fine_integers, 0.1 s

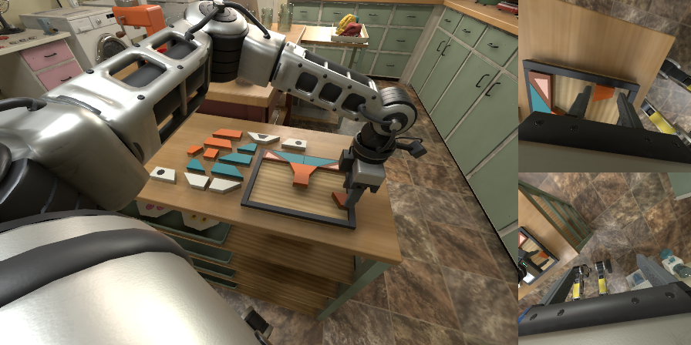R 479 -236 314, 0 0 -100, 0 -100 0, 110. L 466 74 60, 0 0 -100, -91 -42 0, 47. Base. Head 39 46. Camera 103 51 436, 54 44 -72, 63 -78 0
47905,-23642,31407,31416,6,5,11000,46624,7411,6000,26433,-16940,35,4723,0,0,0,6787,8011

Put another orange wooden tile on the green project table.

47902,-23656,31398,31416,3,0,11000,46632,7553,5102,26438,-16940,31,4723,3,-1,-1,6757,8005
